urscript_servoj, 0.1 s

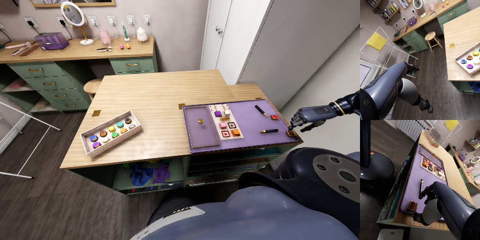R joints 77 111 -100 70 139 -83 -112, 215 -659 55, 0 0 -100, 49 87 0, 24, tips 15 19 124, 15 74 125, 6 44 74, -10 40 66, -21 39 59. L joints 85 96 -47 126 87 -94 44, 381 421 309, 0 0 -100, -97 -26 0, 96, tips 15 12 123, 21 -106 124, 4 -106 125, -13 -107 122, -28 -104 102. Torso joints 687. Camera 120 -28 532, 58 -23 -78, -37 -93 0
servoj([1.3438, 1.9305, -1.7424, 1.2193, 2.4211, -1.4436, -1.9582]) # right
rq_move(190) # right
set_thumb([0.015, 0.019, 0.124]) # right
set_index([0.015, 0.074, 0.125]) # right
set_middle([0.006, 0.044, 0.074]) # right
set_ring([-0.010, 0.040, 0.066]) # right
set_little([-0.021, 0.039, 0.059]) # right
servoj([1.4873, 1.6675, -0.8185, 2.1990, 1.5110, -1.6467, 0.7632]) # left
rq_move(0) # left
set_thumb([0.015, 0.012, 0.123]) # left
set_index([0.021, -0.106, 0.124]) # left
set_middle([0.004, -0.106, 0.125]) # left
set_ring([-0.013, -0.107, 0.122]) # left
set_little([-0.028, -0.104, 0.102]) # left
set_torso([0.687])

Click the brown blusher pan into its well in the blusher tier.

servoj([1.3456, 1.8901, -1.7674, 1.1859, 2.4107, -1.4836, -2.0491]) # right
